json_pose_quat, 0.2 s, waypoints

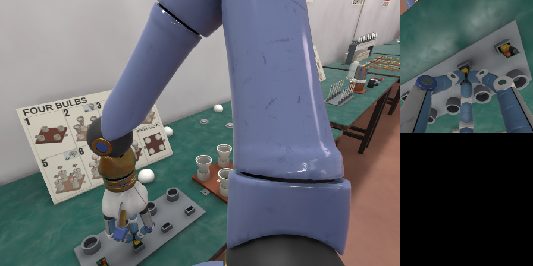R 373 32 62, 0 0 -100, 84 54 0, 7, tips 0 -12 146, 9 6 146, -10 6 146. Base. Camera 24 125 491, 68 -57 -47, -65 -76 -2
{"arm": {"position": [0.373, 0.032, 0.062], "rotation": [0.000, 0.482, 0.876, 0.001], "gripper": 0.007, "thumb": [0.000, -0.012, 0.146], "index": [0.009, 0.006, 0.146], "middle": [-0.010, 0.006, 0.146]}, "base": [0.000, 0.000, 0.000]}

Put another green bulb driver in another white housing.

{"arm": {"position": [0.374, 0.025, 0.095], "gripper": 0.000, "thumb": [0.000, -0.005, 0.142], "index": [0.001, 0.001, 0.141], "middle": [-0.001, 0.000, 0.140]}}
